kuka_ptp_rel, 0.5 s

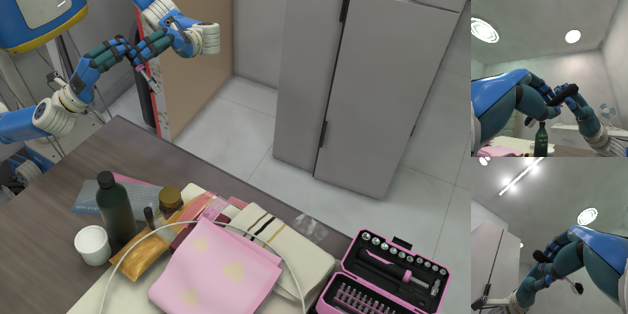R joints 13 16 2 110 133 -34 -50, 553 -120 265, 30 94 16, 44 -28 85, 15, tips 15 30 124, 22 60 125, 4 60 125. L joints 46 10 -17 75 125 -54 -40, 583 -115 249, -32 -93 -17, -48 31 -82, 20, tips 16 -30 125, 21 -66 125, 4 -64 126. Torso joints 495. Base. Camera 1206 -658 837, -37 55 -75, 83 56 0

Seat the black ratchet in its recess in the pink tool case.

R: GRIP(0.5)
L: GRIP(0.0)
L: SET_thumb({thumb_x 1.5, thumb_y -18.0, thumb_z -6.6})
L: SET_index({index_x -0.5, index_y 12.8, index_z -3.6})
L: SET_middle({middle_x -0.1, middle_y 7.3, middle_z -2.8})
